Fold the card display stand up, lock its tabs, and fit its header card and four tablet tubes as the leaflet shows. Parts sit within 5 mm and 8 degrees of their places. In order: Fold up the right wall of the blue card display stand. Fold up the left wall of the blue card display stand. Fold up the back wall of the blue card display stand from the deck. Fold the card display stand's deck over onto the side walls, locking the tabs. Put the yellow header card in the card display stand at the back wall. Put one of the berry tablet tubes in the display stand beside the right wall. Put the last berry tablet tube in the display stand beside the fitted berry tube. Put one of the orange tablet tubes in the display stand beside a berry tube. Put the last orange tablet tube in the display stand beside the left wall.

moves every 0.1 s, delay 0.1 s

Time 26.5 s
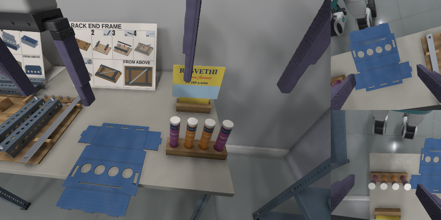C542 R528530299500600500402500521128e589495270 L448545309498600501402498521128e391486261

hold
R500497500 L500497500
R500490500e500491500 L500490500e500491500
R500482500e500482500 L500482500e500482500
R500478500e500478500 L500478500e500478500
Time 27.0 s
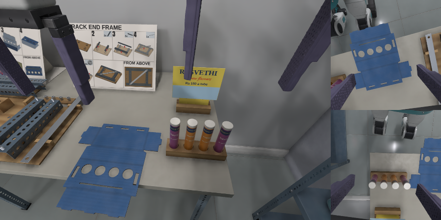C542 R528529299500600500402500521128e589495270 L448544309498600501402498521128e392485261

R500479500e500479500 L500479500e500479500
R500483500e501481500 L500483500e499480500
R500491500e501488500 L500491500e499488500
Re501497500
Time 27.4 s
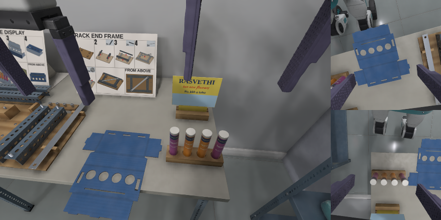C542 R528530299500600500402500521128e589496270 L448545309498600501402498521128e392486261

hold
hold
hold
B500500502
B497500513
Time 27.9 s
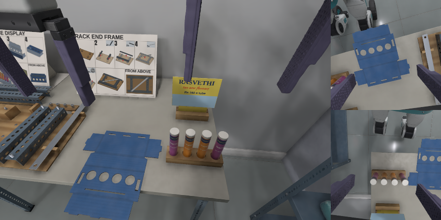C542 R528530299500600500402500521128e589495271 L448545309498600501402498521128e391485261

B494500530
R498499499 B490500547
L498500499 B488499557
B488499560
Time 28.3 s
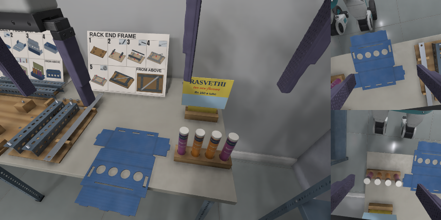C542 R528530299500600500402500521128e589495270 L448545309498600501402498521128e391485261

L500499499 B489499556
B491500545
B494500529
B498500512
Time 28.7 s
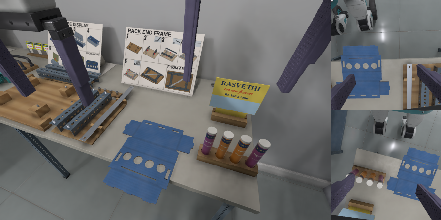C542 R528530299500600500402500521128e589495271 L448545309498600501402498521128e391486261

R502501501 L502500501
hold
R500500500
hold
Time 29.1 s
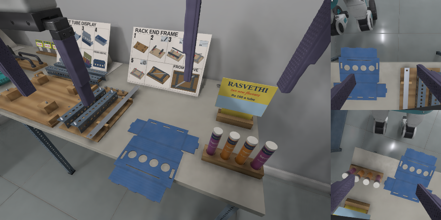C542 R528530300500600500402500521128e589495270 L448545309498600501402498521128e391485261

hold
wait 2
L498500500
L495500501500498500500
L491500502501497499500
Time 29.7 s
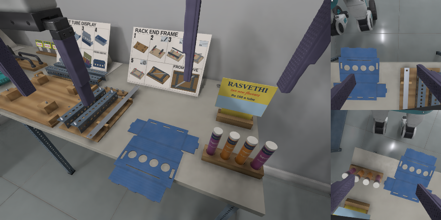C542 R528530299500600500402500521128e589495270 L448545309498600501402498520128e391486261

L486501502501495499500e491505491
L482502502501494499500e489506487
L479503502501493498500e486509486
L476504501501492497500e484513485
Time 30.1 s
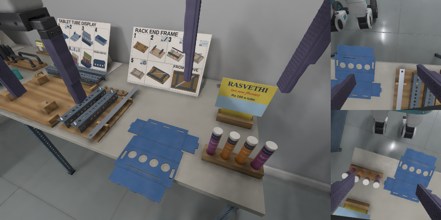C542 R528530299500600500402500521128e589495270 L442545310500600502401499514128e388488257

L474507500501491497500e482516485
L474510500501491497500e482519485
L474513499500491496500e482522485
L476516498499492495500e482526487
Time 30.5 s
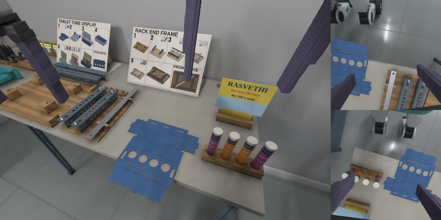C542 R528530299500600500402500521128e589495270 L431549310505600504400505501128e380495251

L480519498499493495500e482529490
L485523498499494494500e484532493
L491526497498495494500
L497528497497497494500e489535501
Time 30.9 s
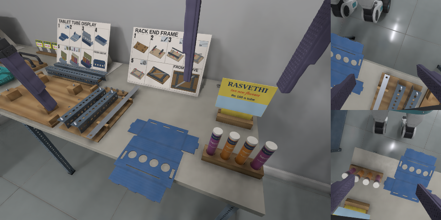C542 R528530299500600500402500521128e589495270 L423557309514599504402514489128e372509246

L503529498497500495500e492535507
L509529499497502495500e495534512
L515527500497504496500e497535517
L521526501497506497500e500533523
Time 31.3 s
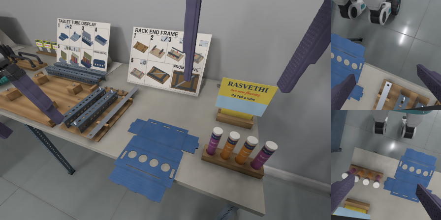C542 R528530299500600500402500521128e589495270 L425571308524597499404524488128e367528250

L525524501498507498500
Re500500500 L527521501499509500500e507524527
L528517501500510501500e509521530
L530514503501511502500e512515533
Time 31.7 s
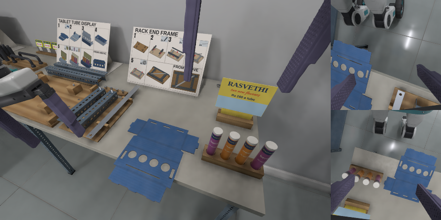C542 R528530299500600500402500521128e589495270 L434580309526596494403526497128e369537258

L528513501501511504500e513508532
L524510501502511505500e514502529
L521508501503510505500e513499525
L518506501504510506500e513496523
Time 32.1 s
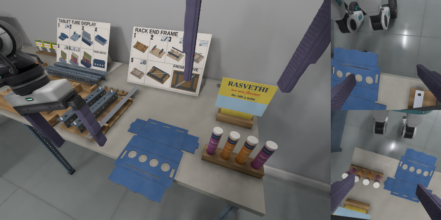C542 R528530299500600500402500521128e589495270 L446585310519598492403520514128e375541272

L515505502504509507500e513493522
L513503502504508506500e513492519
L510502502504507506500e512492517
Re501500500 L507502502503506506500e511491514
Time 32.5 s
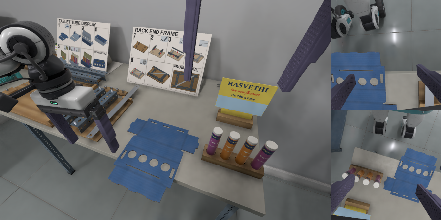C542 R528530299500600500402500521128e589495270 L453588311508600496404509528128e381539282

L505501502503505505500e508492510
L503500502503504504500e506494507
L502500502502503503500
hold
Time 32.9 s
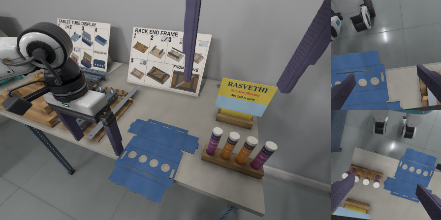C542 R528530299500600500402500521128e589495271 L455588311500600500407500536128e385536287

hold
L500500500501500500500
hold
L501500500500500500500
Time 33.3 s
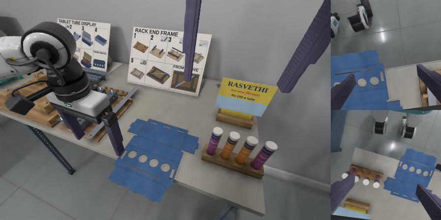C542 R528530299500600500402500521128e589495270 L456588312498600501407498537128e386535288

R500500500500500500497 L501500500500500500491
R498505501e500498499 L502504504
R494512502500501500487e499495497 L505508509500500500467
R488522505500503500500e497493496 L510516518
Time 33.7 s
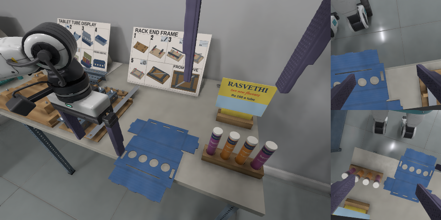C542 R527531300500600500402500521125e589495270 L456589313498600501407498537119e386536289

R483533508500504500490e494498501 L513523527499500500488e515505515
R480542509500504500500e492507509 L512523527
R479546509500505500490e491514514 L510516521
R479547508500505501500e490516515 L506509511
